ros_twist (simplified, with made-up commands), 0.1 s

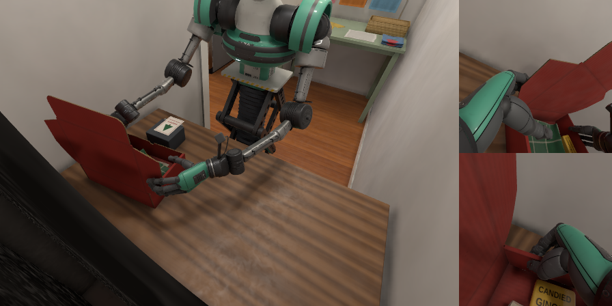R 656 -306 73, 50 6 -86, 14 -99 1, 4, tips 15 34 124, 20 52 126, 4 53 125, -13 52 122, -29 52 110. L 627 23 171, 17 -97 -18, -99 -17 -1, 90, tips 15 6 124, 21 -100 125, 4 -99 126, -12 -99 122, -28 -99 105. Base. Camera 912 417 694, -62 -36 -70, -53 85 4

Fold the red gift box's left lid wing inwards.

right_twist: {linear: {x: 0.000, y: 0.000, z: 0.000}, angular: {x: 0.00, y: 0.00, z: 0.00}}
right_gripper: {position: 0.000}
right_thumb: {thumb_x: 0.000, thumb_y: 0.000, thumb_z: 0.000}
right_index: {index_x: 0.000, index_y: 0.000, index_z: 0.000}
right_middle: {middle_x: 0.000, middle_y: 0.000, middle_z: 0.000}
right_ring: {ring_x: 0.000, ring_y: 0.000, ring_z: 0.000}
right_little: {little_x: 0.000, little_y: 0.000, little_z: 0.000}
left_twist: {linear: {x: -0.039, y: 0.016, z: -0.006}, angular: {x: 0.00, y: 0.00, z: 0.00}}
left_gripper: {position: 0.090}
left_thumb: {thumb_x: 0.000, thumb_y: 0.000, thumb_z: 0.000}
left_index: {index_x: 0.000, index_y: 0.000, index_z: 0.000}
left_middle: {middle_x: 0.000, middle_y: 0.000, middle_z: 0.000}
left_ring: {ring_x: 0.000, ring_y: 0.000, ring_z: 0.000}
left_little: {little_x: 0.000, little_y: 0.000, little_z: 0.000}
cmd_vel: {linear: {x: 0.000, y: 0.000}, angular: {z: 0.00}}
